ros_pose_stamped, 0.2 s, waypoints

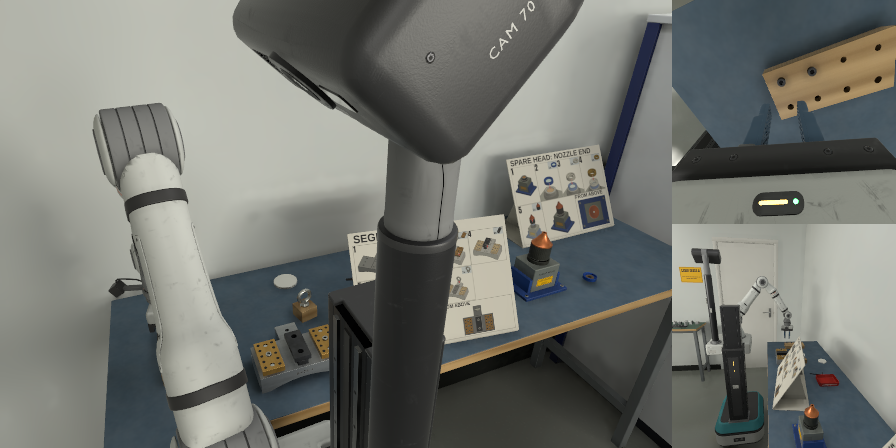R 99 -475 106, 0 -1 -100, -28 -96 1, 31. Base. Camera 79 369 806, -36 -81 -47, -91 41 0
pose: {position: {x: 0.0993, y: -0.4749, z: 0.1061}, orientation: {x: 0.990, y: -0.141, z: -0.001, w: 0.004}}
gripper: {position: 0.0314}
base: {forward: 0.0000, left: 0.0000, turn_left: 0.000}

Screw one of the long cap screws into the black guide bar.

pose: {position: {x: 0.1093, y: -0.4768, z: 0.1049}, orientation: {x: 0.997, y: -0.071, z: -0.001, w: 0.005}}
